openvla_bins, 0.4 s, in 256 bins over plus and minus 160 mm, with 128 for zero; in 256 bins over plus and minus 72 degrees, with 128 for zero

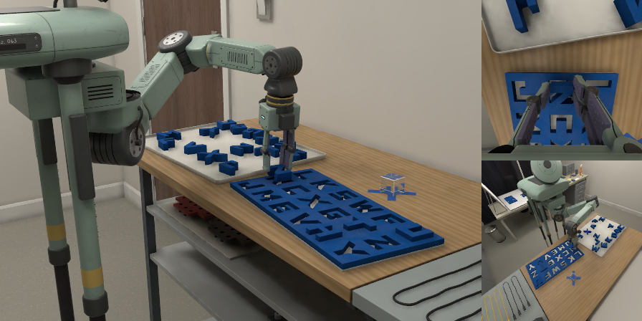R 86 3 1510, -3 91 41, 90 -15 40, 40. Base. Camera 517, -2 -95 -30

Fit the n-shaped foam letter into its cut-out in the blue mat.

128 132 129 128 128 128 82 128 128 128
